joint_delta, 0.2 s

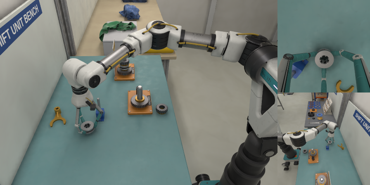R joints 100 19 -104 69 99 -81 38, 728 -106 22, 0 0 -100, 98 18 0, 46, tips 0 -28 199, 26 16 199, -26 15 199. Torso joints 306. Base. Camera 525 551 723, -3 -79 -62, -100 3 0

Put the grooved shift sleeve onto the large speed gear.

R514500510498507482498485t500517495i477486492m523486492 B500500500
